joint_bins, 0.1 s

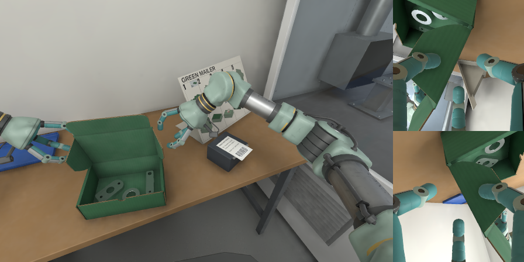R joints 76 27 -65 83 -105 81 84, 587 -5 171, 8 70 -71, -56 62 55, 61, tips 0 -40 146, 33 19 146, -33 19 146. L joints 80 55 -71 71 -87 94 42, 579 296 173, 12 -69 -71, 58 63 -52, 54, tips 0 35 147, 31 -17 147, -31 -17 147. Torso joints 339. Base. Camera 112 -13 566, 77 -13 -63, -17 -99 0

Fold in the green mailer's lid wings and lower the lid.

128 125 128 130 126 127 133 105 128 123 129 134 132 130 122 132 130 127 128 129 133 128 125 133 100 128 128 128 128 128 128 128 128 128 128 128 128 128
